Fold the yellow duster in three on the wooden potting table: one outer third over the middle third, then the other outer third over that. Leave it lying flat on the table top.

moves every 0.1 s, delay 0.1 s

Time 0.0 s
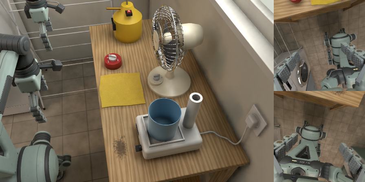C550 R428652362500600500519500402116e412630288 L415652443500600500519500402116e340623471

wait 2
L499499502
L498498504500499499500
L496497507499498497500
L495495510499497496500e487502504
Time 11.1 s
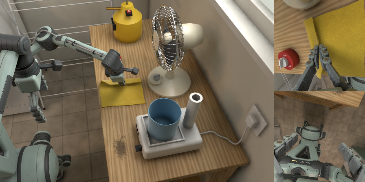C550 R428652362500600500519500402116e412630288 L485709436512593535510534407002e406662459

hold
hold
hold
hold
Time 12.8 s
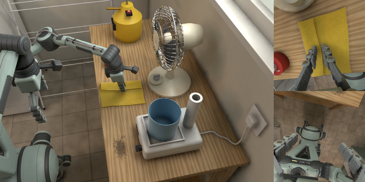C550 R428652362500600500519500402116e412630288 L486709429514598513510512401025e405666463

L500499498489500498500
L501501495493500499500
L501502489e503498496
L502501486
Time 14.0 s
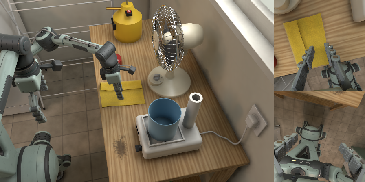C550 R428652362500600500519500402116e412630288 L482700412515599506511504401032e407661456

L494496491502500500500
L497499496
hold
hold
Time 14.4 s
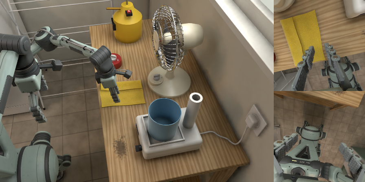C550 R428652362500600500519500402116e412630288 L480699408515598509510507401032e407660455

hold
L502503500e500498499
L505507501500501500500
L509514502
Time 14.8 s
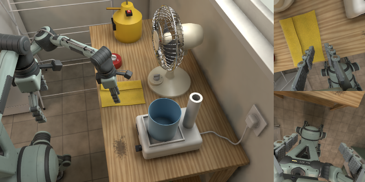C550 R428652362500600500519500402116e412630288 L481700408515599508510507401032e407660455

L512520502
L512520502
L509517502
L505515501500501500500
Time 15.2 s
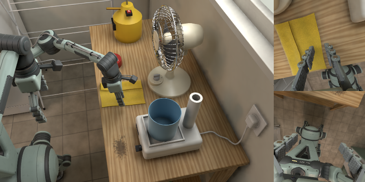C550 R428652362500600500519500402116e412630288 L486708409515599508510507401032e410665454

L503513500
L501511500
L500508501500500500494
L500504502
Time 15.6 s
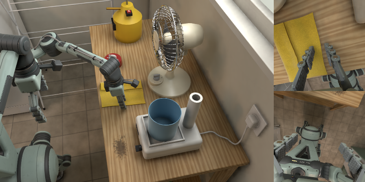C550 R428652362500600500519500402116e413630288 L486713409515599508509507401032e410667455

L500503503500500500487
L500503505
L500503505500500500486
L500503503
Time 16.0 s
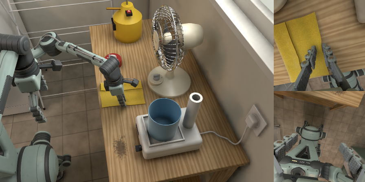C550 R428652362500600500519500402116e413630288 L486713411515599508509507401014e410667456

L500503503500500500495
L500503504
L500503503500500500495
L500502503
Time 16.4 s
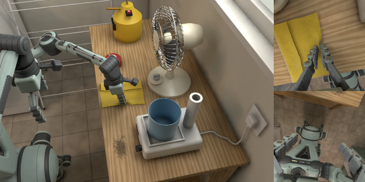C550 R428652362500600500519500402116e413630288 L486713412515598508509507401004e409668457

hold
L500502502
L500500503
L500498504498500500490e497497504
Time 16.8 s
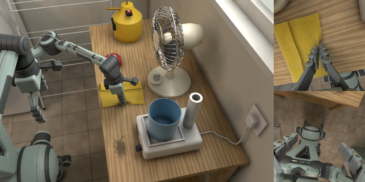C550 R428652362500600500519500402116e412630288 L486713413515598508509507401003e409668457

L499495505495500500500
L499489508490500499500
L499486512485500499500
L498488516483500499500
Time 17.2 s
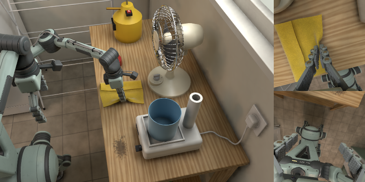C550 R428652362500600500519500402116e413630288 L486709416516599494509493401003e406668464

L498491518482500498500
L498494520483500498500
L498495523486500499500
L498499525492500500500
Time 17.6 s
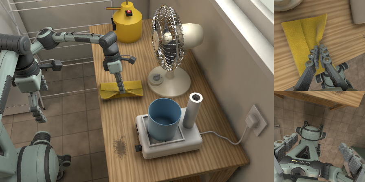C550 R428652362500600500519500402116e413630288 L485706425518594471508469405003e399674475

L498502525496500500500e489503512
L498504524
L498503523
L498503517
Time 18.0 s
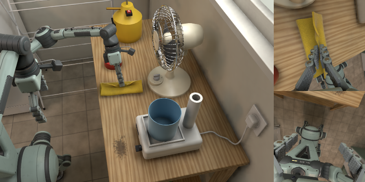C550 R428652362500600500519500402116e412631288 L484707436518593467508465407003e395676479

L499502510
L500501505
hold
hold
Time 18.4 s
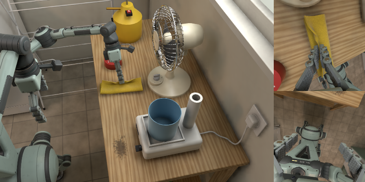C550 R428652362500600500519500402116e412631288 L484707439518593468508466406003e394676480

hold
L500501500502500500500
L500501501503500500500
L500501502504500500500
L499501502505500500514
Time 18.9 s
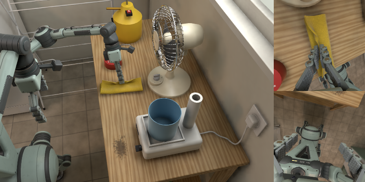C550 R428652362500600500519500402116e412631288 L484708439518594471508469405003e395676480

L499500502508500501510
L500498503511500501519
L500497503513500501500
L500498502514500502526
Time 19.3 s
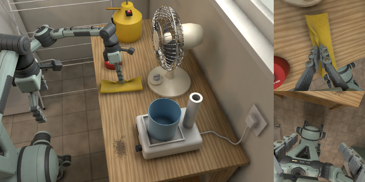C550 R428652362500600500519500402116e412631288 L484707440517597484509482402003e397672477

L500498502513500502500
L500499502511500501500
L502500508
L505500513502500500500
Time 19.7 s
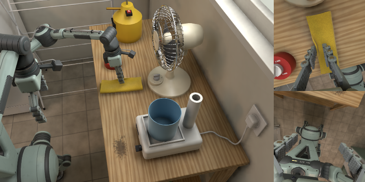C550 R428652362500600500519500402116e412631288 L484707442515599502509500400029e399669473

L505502515e498498501
L504504512
L503507507
L502510503
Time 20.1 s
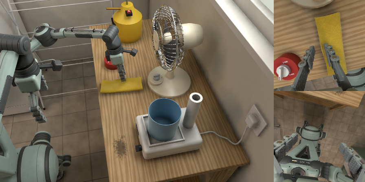C550 R428652362500600500519500402116e412630288 L486708447515599502509501400029e399669473

hold
L500500500
L500494500
L499489500500500500514
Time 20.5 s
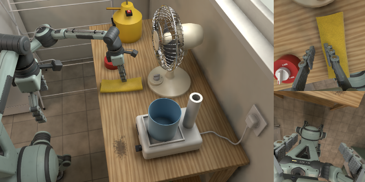C550 R428652362500600500519500402116e412631288 L486709448515599502509501400029e399670473

L491480500
L482474501500500500538
L470472502
L461472502500500500540e474489520
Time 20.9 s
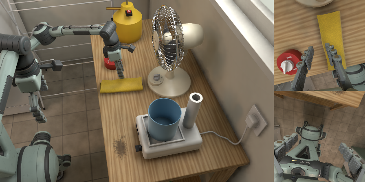C550 R428652362500600500519500402116e413631288 L481700448516599502509501400048e394666477

L456472502500500500537e471489521
L456473502499500501540e473491518
L461476502499500501527e477493514
L467479502499500501519e479491510
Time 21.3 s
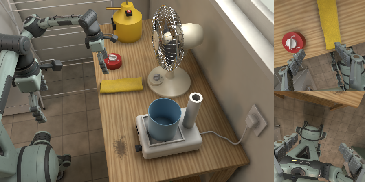C550 R428652362500600500519500402116e413631288 L462688449517599502509500400103e382662485

L477485501e484489506
L486491501e489491503
L493497500
hold
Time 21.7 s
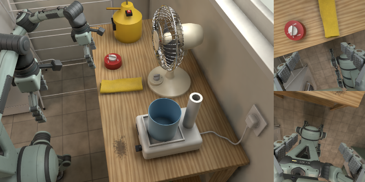C550 R428652362500600500519500402116e413630288 L453682450516599501509500400116e376659487

L500500500
hold
hold
hold
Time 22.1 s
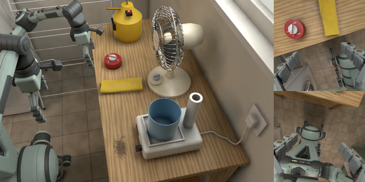C550 R428652362500600500519500402116e413630288 L453682450516599501509500400116e376659487

hold
hold
hold
hold
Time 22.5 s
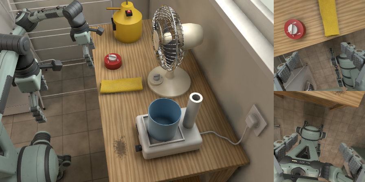C550 R428652362500600500519500402116e413630288 L453682450516599501509500400116e376659487

done
